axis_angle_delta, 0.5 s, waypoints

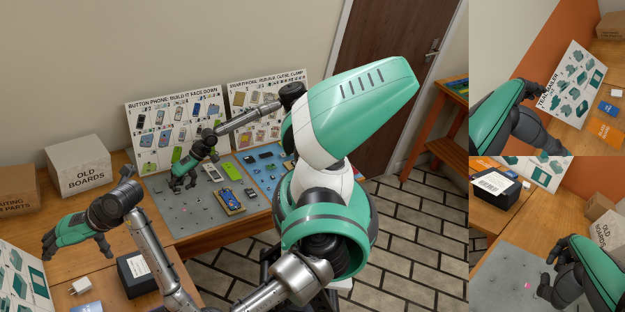R 400 -302 926, -7 15 -99, 87 48 2, 7, tips 18 32 107, 18 63 108, 6 43 74, -10 40 66, -21 39 60. L 530 276 1293, 0 0 -100, -100 0 0, 96, tips 15 12 123, 21 -106 124, 4 -106 125, -13 -107 122, -28 -104 102. Base. Camera 237 854 2098, 0 -76 -64, -99 -9 11

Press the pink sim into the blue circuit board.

right position: -0.4 -0.4 -6.7; gripper: 0.7; thumb: 0.0 0.0 0.0; index: 0.0 0.0 -0.1; middle: 0.0 0.0 0.0; ring: 0.0 0.0 0.0; little: 0.0 0.0 0.0
left position: 0.0 0.0 0.0
base: 0.0 0.0 0.0
